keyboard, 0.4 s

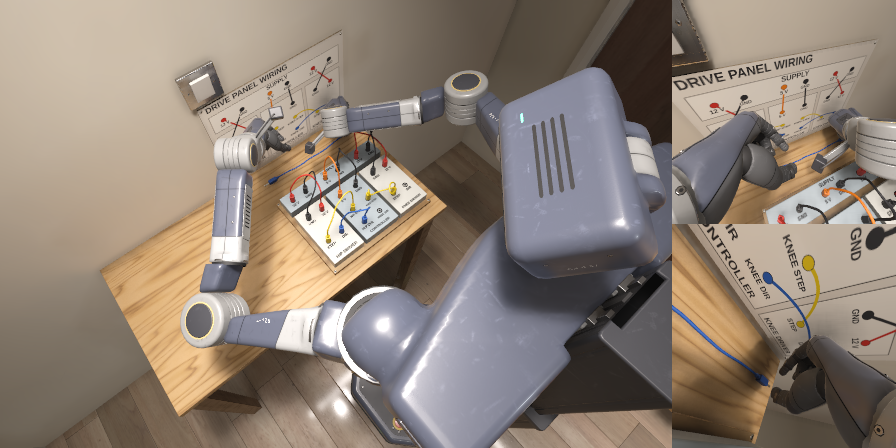R -3 903 795, 45 84 29, -53 -1 84, 10, tips 15 29 125, 15 64 126, 6 44 74, -10 40 66, -21 39 59. L -154 749 608, 49 82 28, 53 -2 -85, 10, tips 15 -29 124, 15 -65 126, 6 -44 74, -10 -40 66, -21 -39 59. Base. Camera 957, -3 89 45, 100 3 0

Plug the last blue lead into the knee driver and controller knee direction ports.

R> d3 f10 w5 i2 q1 l4
